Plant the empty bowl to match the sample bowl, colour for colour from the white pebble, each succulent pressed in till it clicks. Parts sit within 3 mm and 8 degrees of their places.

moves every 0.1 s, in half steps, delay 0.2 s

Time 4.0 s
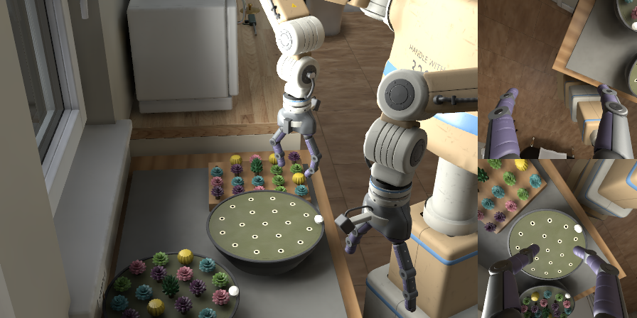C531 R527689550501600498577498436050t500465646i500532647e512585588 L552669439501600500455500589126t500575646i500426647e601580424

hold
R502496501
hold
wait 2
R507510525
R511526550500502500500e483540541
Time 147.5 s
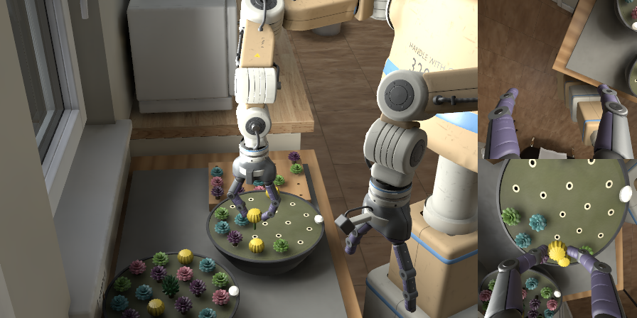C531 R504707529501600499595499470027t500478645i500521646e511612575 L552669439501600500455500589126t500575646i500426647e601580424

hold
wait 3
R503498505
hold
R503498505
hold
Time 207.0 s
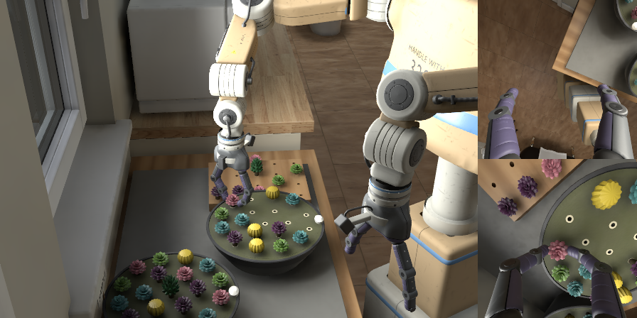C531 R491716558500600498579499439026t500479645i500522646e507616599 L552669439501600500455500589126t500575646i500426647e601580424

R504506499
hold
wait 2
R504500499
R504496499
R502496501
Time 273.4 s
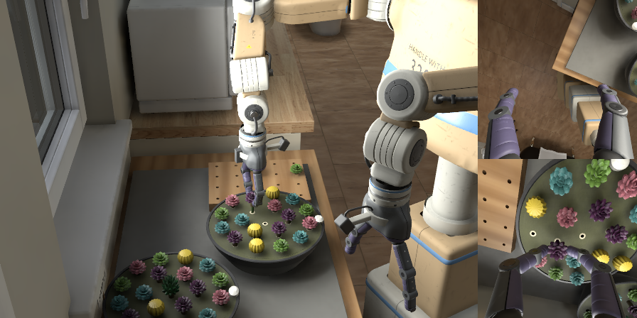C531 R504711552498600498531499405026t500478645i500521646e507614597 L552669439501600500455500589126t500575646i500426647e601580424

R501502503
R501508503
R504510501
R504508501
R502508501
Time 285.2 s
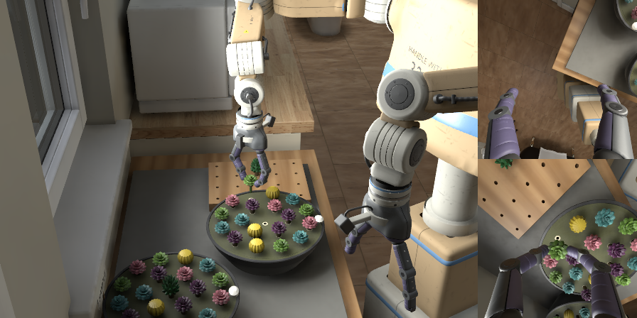C531 R502708565500600498574499432026t500479645i500522646e508612611 L552669439501600500455500589126t500575646i500426647e601580424

hold
hold
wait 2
R503498499
R503500499
R503504499
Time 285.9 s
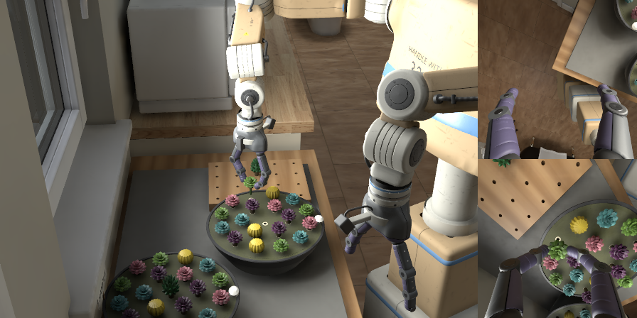C531 R502708565500600498574499432026t500479645i500522646e508613611 L552669439501600500455500589126t500575646i500426647e601580424

R503508499
R502510501
R504510501
R504508501
R502508501
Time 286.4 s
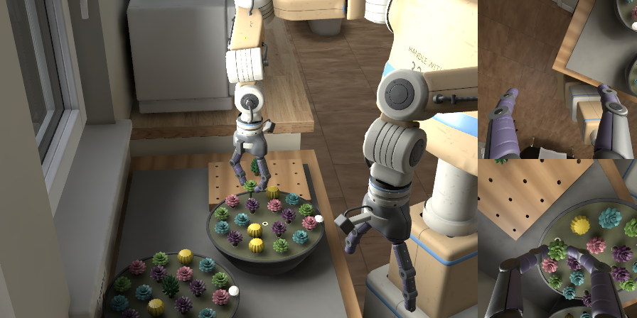C531 R502711565500600498574499432026t500479645i500522646e508615610 L552669439501600500455500589126t500575646i500426647e601580424

hold
hold
hold
R504502499
R504508499
R502510501
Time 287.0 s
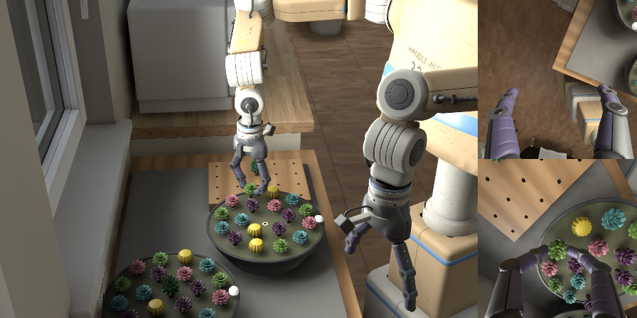C531 R502713565500600498574499432026t500479645i500522646e508616610 L552669439501600500455500589126t500575646i500426647e601580424

R502510501
R502510501
R502508501
R502506501
R504504501
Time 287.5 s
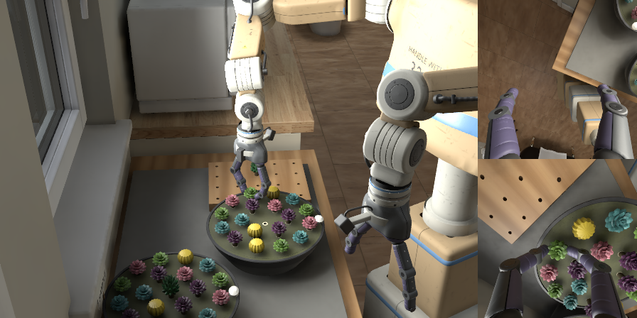C531 R502716565500600498574499432026t500479645i500522646e508618609 L552669439501600500455500589126t500575646i500426647e601580424

R504504501
R503504499
R503504499
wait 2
R502500501
R502496501
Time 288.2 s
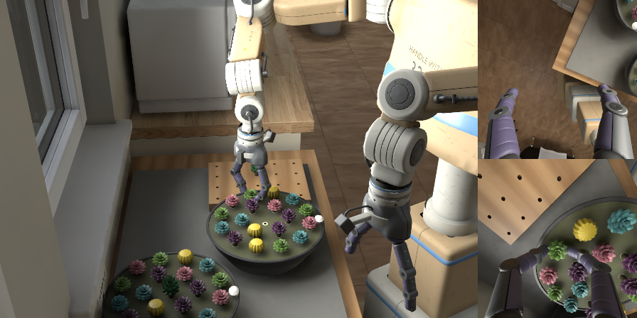C531 R503717565500600498574499432026t500479645i500521646e508618609 L552669439501600500455500589126t500575646i500426647e601580424

R502494501
hold
R503494499
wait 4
Rt500513496i500480493
Rt500501500i500499500
R502494501t500498500i500502500
Rt500496500i500504500
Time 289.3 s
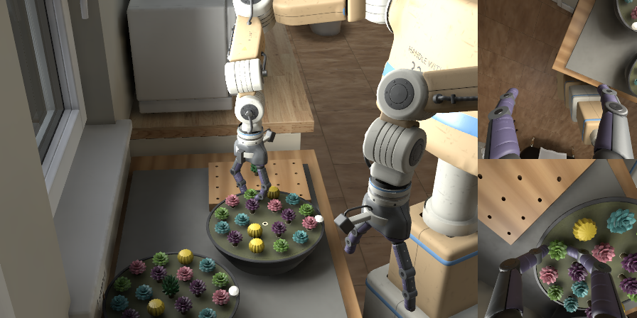C531 R503717565500600498574499432027t500478646i500522646e508618609 L552669439501600500455500589126t500575646i500426647e601580424

Rt500494500i500506500
Rt500494500i500506500
Ri500504500
hold
hold
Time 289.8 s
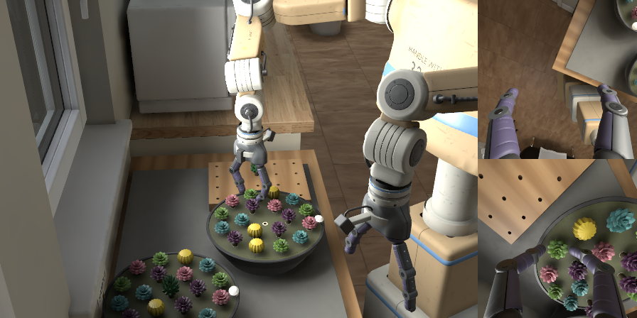C531 R502716565500600498574499432041t500471646i500529647e508618609 L552669439501600500455500589126t500575646i500426647e601580424

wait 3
R504498501
hold
hold
R504480501
R504462501
R503450505
R503444516500498500500
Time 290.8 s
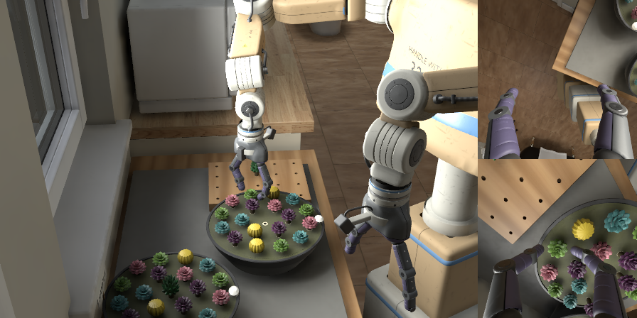C531 R503713565500600498574499432043t500470646i500530647e508616610 L552669439501600500455500589126t500575646i500426647e601580424

R506458546500494500500e509470545
R509482576500492500500e516482566
R510494594500492500500
R510496598501490498500
R512496600501488498500
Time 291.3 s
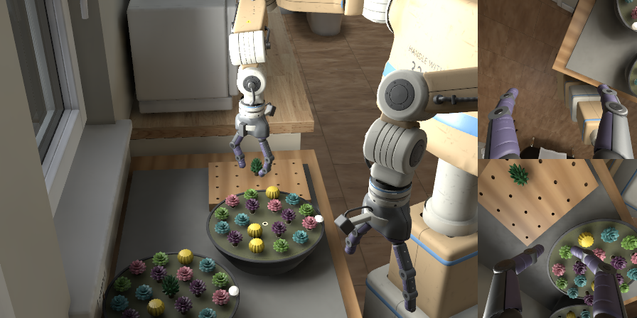C531 R504705580499600497577499436043t500470646i500530647e512610626 L552669439501600500455500589126t500575646i500426647e601580424

R513498597502490501500
R513500597502490501500
R512504592502490501500
R510526568502492501500
R505548542
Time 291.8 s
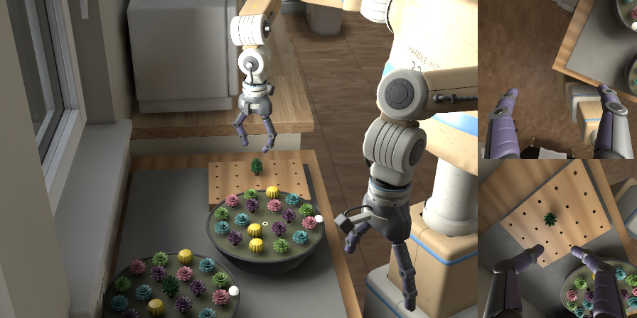C531 R506705607500600498583499445043t500470646i500530647e527611649 L552669440501600500455500589126t500575646i500426647e601580424

R503554518500498500500
R503548503e485510482
R503536499
R503524497
R504510499
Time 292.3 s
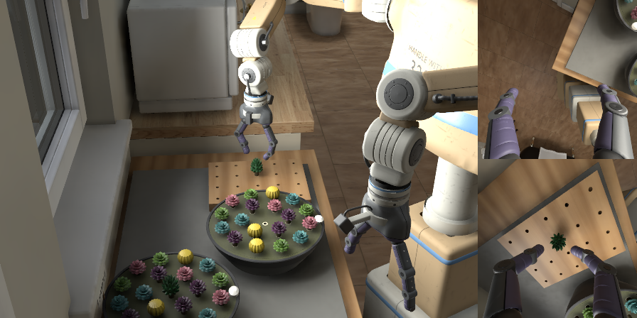C531 R507719613501600498585498447043t500470646i500530647e527614649 L552669439501600500455500589126t500575646i500426647e601580424

R504500499
hold
hold
hold
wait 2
R501496498
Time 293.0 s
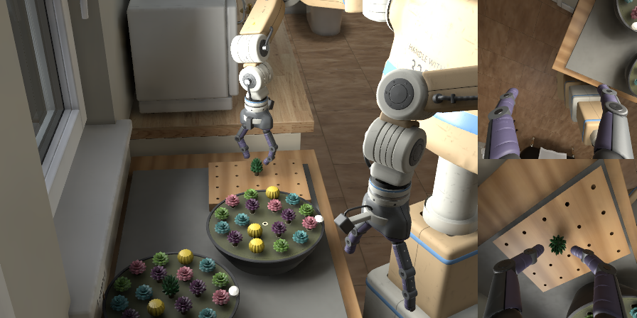C531 R507721613500600498585499447043t500470646i500530647e527615648 L552669439501600500455500589126t500575646i500426647e601580424

hold
R503496499
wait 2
R503504499
R503512499
R503518499
R504520499
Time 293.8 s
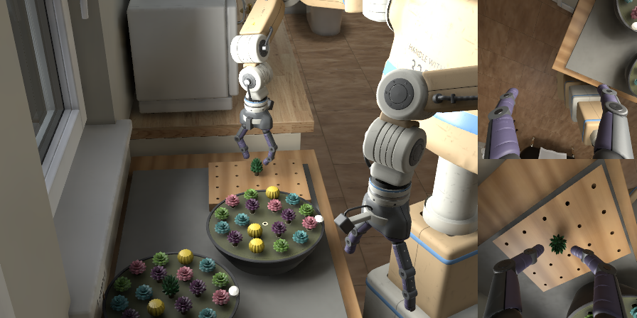C531 R507722613500600498585499447043t500470646i500530647e526616648 L552669440501600500455500589126t500575646i500426647e601580424

R503516499
R502512501
R502506501
hold
hold
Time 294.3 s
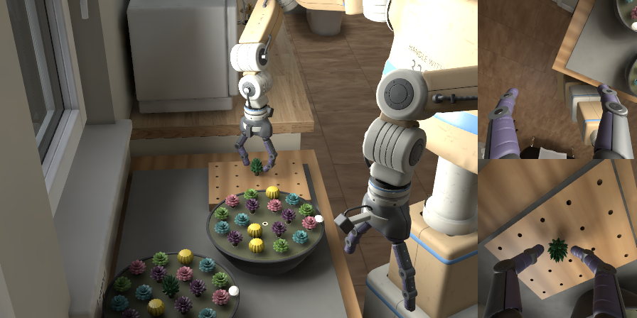C531 R507727613500600498585498447043t500470646i500530647e525618646 L552669439501600500455500589126t500575646i500426647e601580424

hold
Rt500504500i500495500
hold
Rt500504500i500495500
Rt500504500i500495500
Rt500504500i500495500
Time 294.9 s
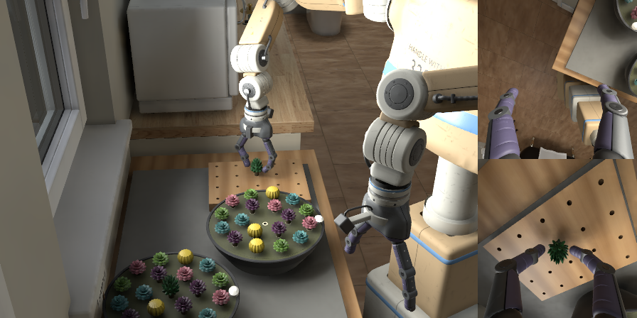C531 R507727613500600498585499447036t500473646i500526647e525618646 L552669439501600500455500589126t500575646i500426647e601580424

Rt500504500i500494500
Rt500504499i500492498
Rt500514495i500478491
Rt500523490i500466483
Rt500525489i500464481
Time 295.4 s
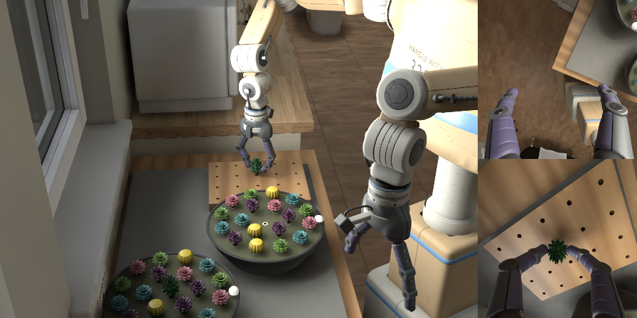C531 R507727613500600498585499447028t500477646i500522647e525618646 L552669439501600500455500589126t500575646i500426647e601580424

Rt500526489i500464482
Rt500525489
hold
hold
R504484499
R504470499
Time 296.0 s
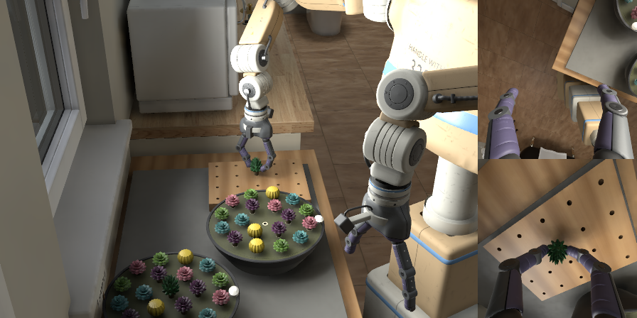C531 R507727613500600498585499447027t500478645i500521646e525618646 L552669439501600500455500589126t500575646i500426647e601580424

R502456501
R503444499
R504428495
R502416488
R503414472501498498500
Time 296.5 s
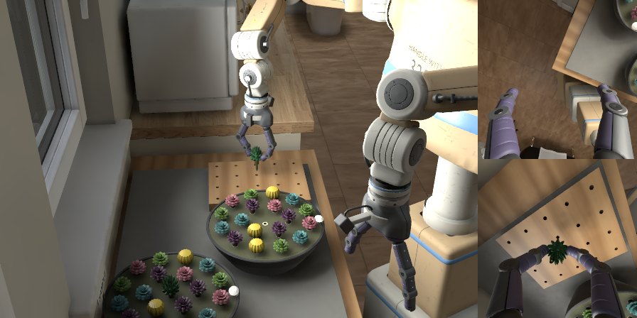C531 R507714612500600497585499447027t500478645i500521646e529613651 L552669440501600500455500589126t500575646i500426647e601580424

R503422451
R504446428503498499500e453476451
R506470409503496499500e438478425
R507486399e435484414
R507494399500496500500
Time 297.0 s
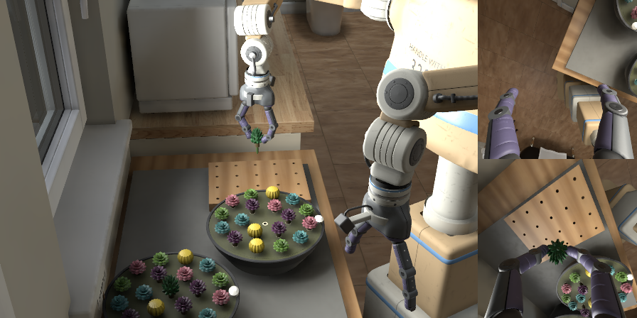C531 R507698594500600498586499449026t500478645i500521646e521607642 L552669439501600500455500589126t500575646i500426647e601580424

R509496402
R510496402498496499500
R509496400498496499500e468484397
R507496401500496500500e475480395
R506496403e484492398
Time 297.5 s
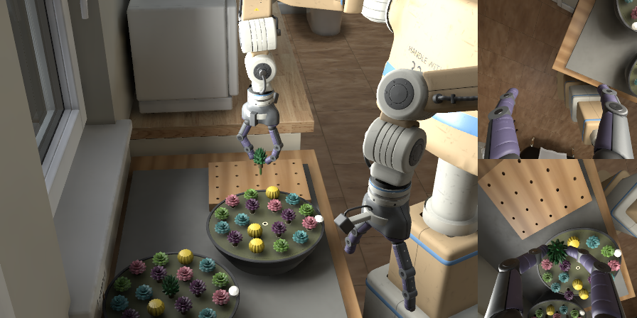C531 R509697569500600498587499451026t500478645i500521646e509605616 L552669439501600500455500589126t500575646i500426647e601580424

R507498401498498499500e491502405
R505500411498498499500e498504415
R504504422
R505518451499498502500
R504530476
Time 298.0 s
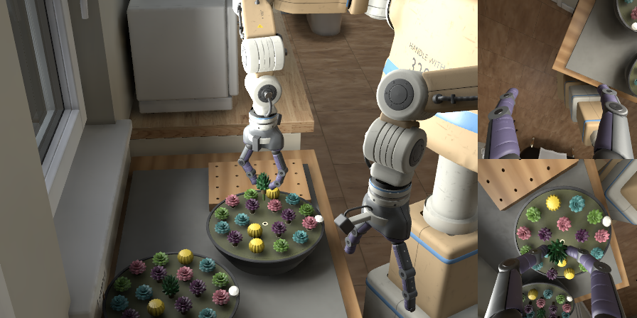C531 R510698544501600499588498453026t500478645i500521646e507605590 L552669439501600500455500589126t500575646i500426647e601580424

R502530494
R501522503
R501508503
hold
R504498501
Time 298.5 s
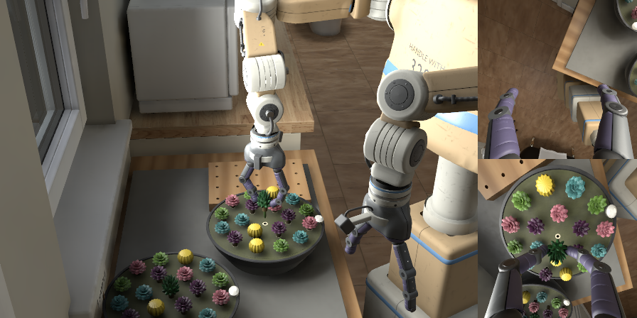C531 R510705541501600498589499454026t500478645i500521646e508609586 L552669439501600500455500589126t500575646i500426647e601580424

hold
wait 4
R501498504
hold
hold
hold
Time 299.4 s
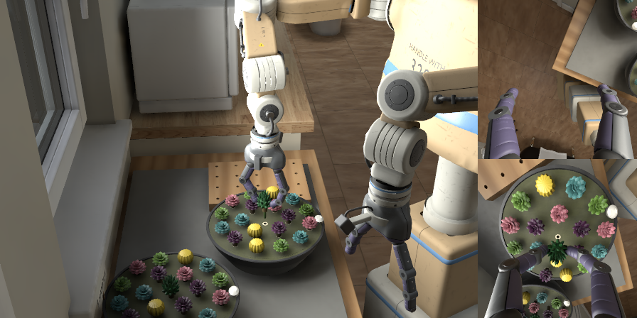C531 R510705541500600498589499454026t500478645i500521646e508609587 L552669439501600500455500589126t500575646i500426647e601580424

R504500501
R504502501
R501506503
R501508503
R501510503
R502512501
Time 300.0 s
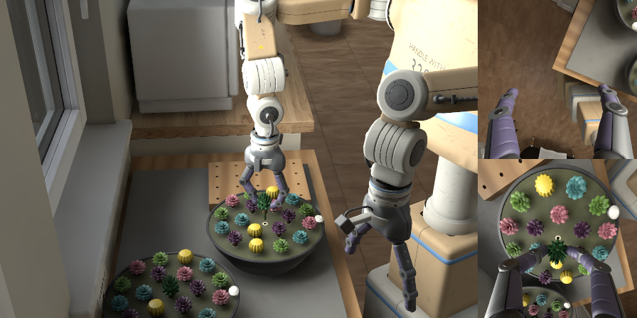C531 R510707541501600498589499454026t500478645i500521646e508610586 L552669439501600500455500589126t500575646i500426647e601580424

R504512501
R504510501
R501504503
hold
hold
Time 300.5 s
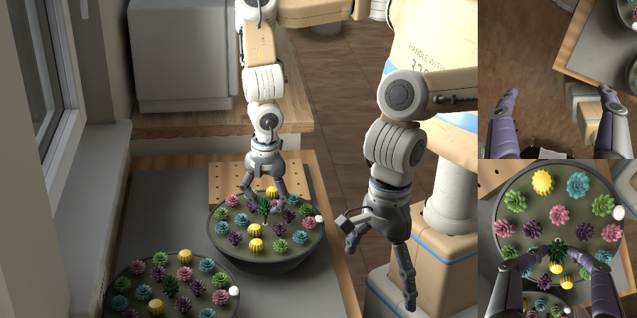C531 R510710541500600498589499454026t500478645i500521646e508613586 L552669439501600500455500589126t500575646i500426647e601580424

hold
R502502501
R502508501
R504510501
R504510501
R502508501
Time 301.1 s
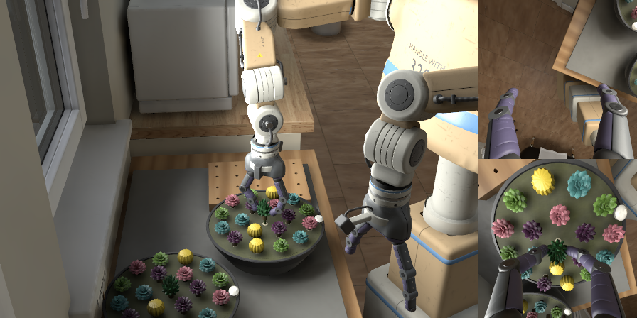C531 R510712541501600498589499454026t500478645i500521646e508614586 L552669439501600500455500589126t500575646i500426647e601580424

R501508503
R501506503
R501504503
R501504503
R501504503
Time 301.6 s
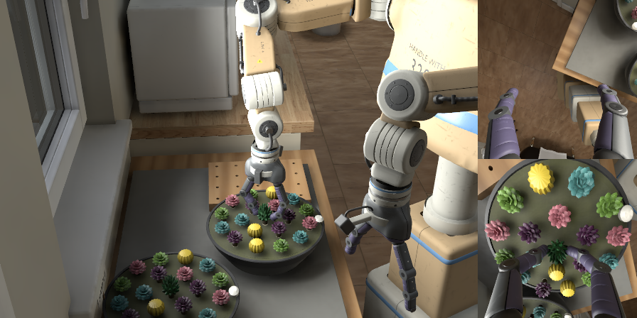C531 R510714541500600498589499454026t500479645i500522646e509616585 L552669439501600500455500589126t500575646i500426647e601580424

R501504503
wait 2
R501500503
R501496503
R501496503
R501494503
hold
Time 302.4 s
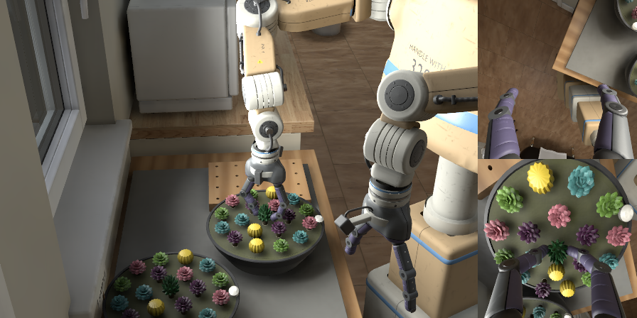C531 R510714541500600498589499454026t500479645i500522646e509616585 L552669439501600500455500589126t500575646i500426647e601580424

Rt500523490i500463481
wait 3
Rt500512496i500480493
Rt500499500i500499500
Rt500498500i500502500
Rt500496500i500503500
hold
Rt500499500
hold
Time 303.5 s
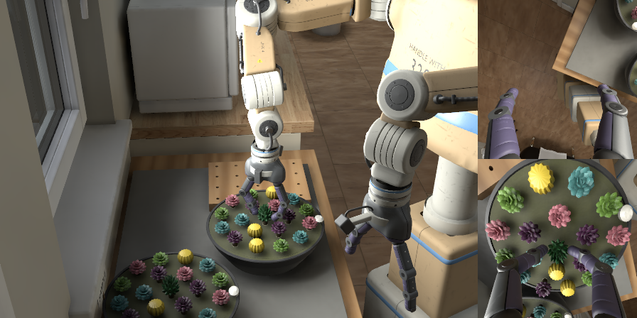C531 R510714541500600498589499454034t500475645i500526647e508615585 L552669439501600500455500589126t500575646i500426647e601580424

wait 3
R503490503
R501480503i500501500
R502470501t500499500
R502464501
R501458503t500498501
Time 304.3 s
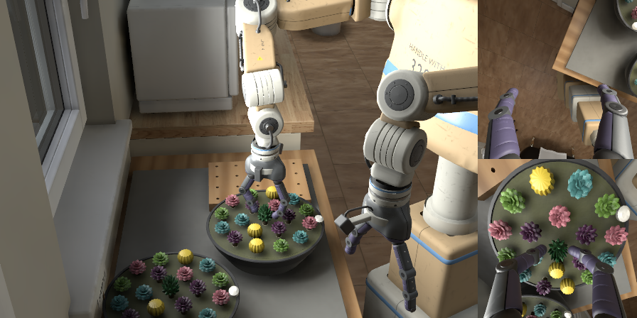C531 R510711541500600498589499454035t500475645i500526647e508613586 L552669439501600500455500589126t500575646i500426647e601580424

R502454501i500501500
R504470501
R501488503t500499500
hold
hold
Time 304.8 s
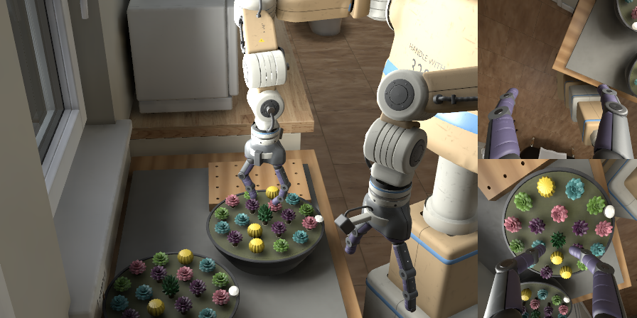C531 R510702541500600498589499454038t500473646i500527647e508608588 L552669439501600500455500589126t500575646i500426647e601580424

R503482503t500494500i500505499
R506466506t500483500i500517499e501476504
R508458513t500472500i500528500e501468511
R512456523t500476500i500525500e500462519
R514456534e502456528
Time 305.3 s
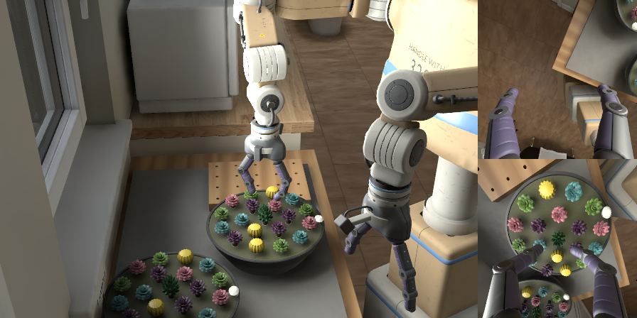C531 R510698542500600498589499454059t500461646i500537647e508604590 L552670439501600500455500589126t500575646i500426647e601581424

R519462546e502464539
R522464555
R524468562
R528476564i500501500
R527482561e509474549
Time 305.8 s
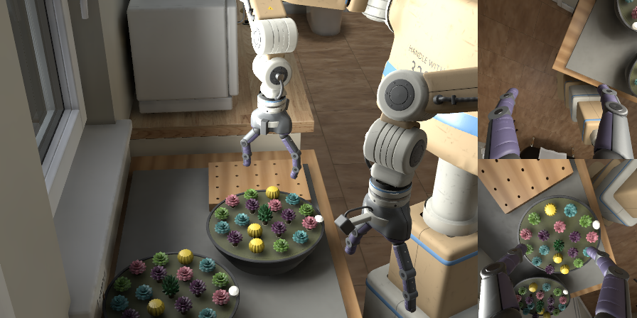C531 R514687554500600498589499454099t500442646i500557647e508595602 L552669439501600500455500589126t500575646i500426647e601580424

R523486552e512474542
R519490538e507490530
R510494520
hold
hold
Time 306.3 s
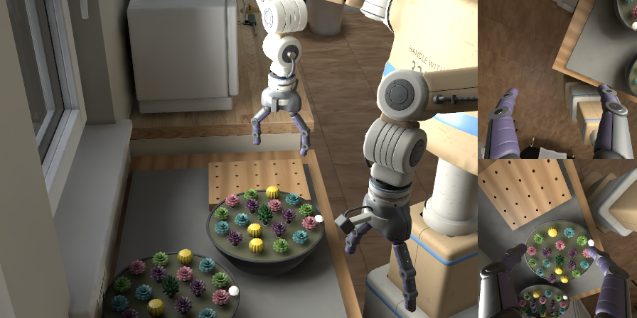C531 R520684567500600498589499454100t500441646i500558647e511591613 L552669439501600500455500589126t500575646i500426647e601580424

hold
hold
R504498501
hold
hold
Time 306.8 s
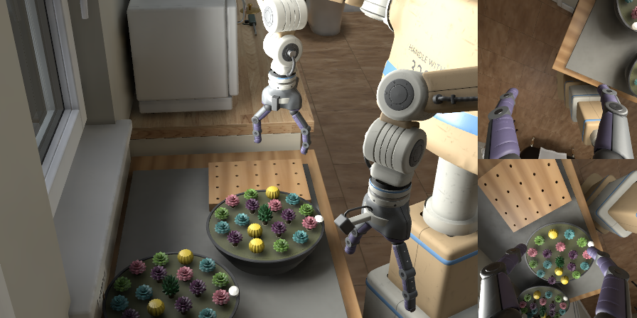C531 R520684567500600498589499454100t500441646i500558647e511591613 L552669439501600500455500589126t500575646i500426647e601580424

hold
hold
hold
hold
hold
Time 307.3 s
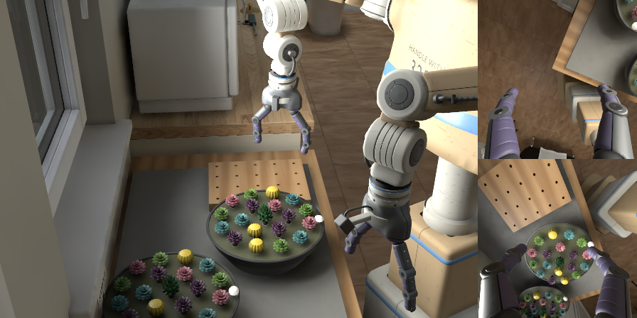C531 R520684568500600498589499454100t500441646i500558647e511591613 L552669439501600500455500589126t500575646i500426647e601580424

done
